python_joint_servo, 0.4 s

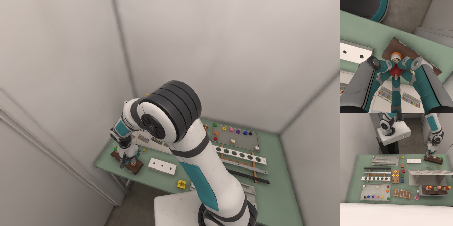R joints -44 31 112 0 37 15, 415 341 131, 0 0 -100, 88 47 0, 22, tips 0 -19 146, 18 -6 146, 11 15 146, -11 15 147, -19 -6 146. Torso joints 780. Base. Camera 22 178 877, 69 -10 -72, -14 -99 0
arm.servo_j([-0.763, 0.533, 1.957, 0.003, 0.646, 0.266])
arm.gripper.move(0.022)
arm.move_thumb(0.000, -0.019, 0.146)
arm.move_index(0.018, -0.006, 0.146)
arm.move_middle(0.011, 0.015, 0.146)
arm.move_ring(-0.011, 0.015, 0.147)
arm.move_little(-0.019, -0.006, 0.146)
torso.move(0.780)
base.move(0.000, 0.000, 0.000)

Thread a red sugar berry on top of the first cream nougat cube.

arm.gripper.move(0.024)
arm.move_thumb(0.000, -0.020, 0.147)
arm.move_index(0.019, -0.006, 0.147)
arm.move_middle(0.011, 0.016, 0.146)
arm.move_ring(-0.011, 0.017, 0.147)
arm.move_little(-0.020, -0.006, 0.146)
